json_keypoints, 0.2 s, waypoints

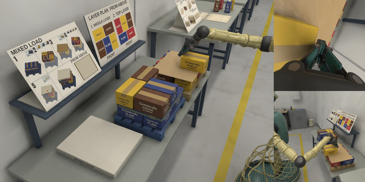R 931 -132 248, 57 13 -81, 79 18 59, 0. Base. Camera 65 1311 1040, 55 -61 -56, -74 -67 0
{"arm": {"points": [862.7, -147.6, 345.3, 923.3, -134.2, 242.2, 939.1, -130.5, 253.9]}, "base": [0.0, 0.0, 0.000]}

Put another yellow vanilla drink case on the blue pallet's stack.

{"arm": {"points": [861.5, -148.7, 342.5, 921.1, -135.2, 238.8, 937.3, -131.4, 250.5]}, "base": [-0.1, 0.0, -0.001]}
